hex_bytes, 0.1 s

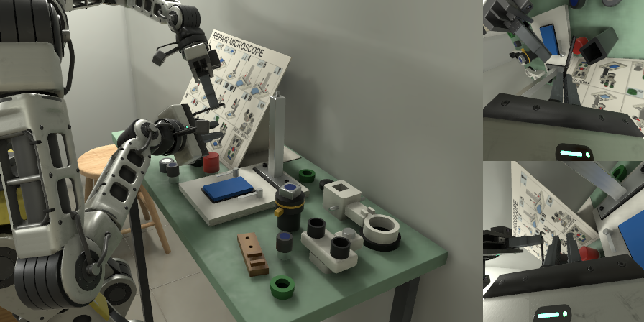R -61 361 875, 58 23 78, 38 77 -51, 13. L -66 326 953, 33 80 -50, 0 53 85, 5. Base. Camera 484, 0 44 90, 100 1 0

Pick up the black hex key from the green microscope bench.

800800800800800800E107E57EC8668267D478CFFF800800800
